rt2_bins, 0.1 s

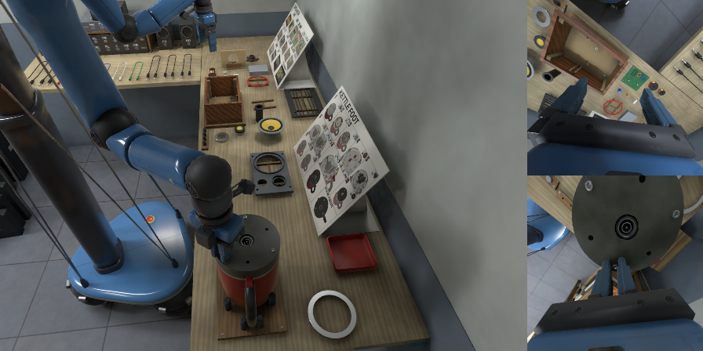R 290 -630 232, 0 0 -100, 62 -79 0, 14. L 520 309 270, 0 0 -100, -16 99 0, 94. Base. Camera 229 -1019 841, 27 66 -70, 93 -38 0

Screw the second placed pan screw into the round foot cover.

0 128 128 128 128 128 157 255 128 128 128 128 128 128 0 128 128 128
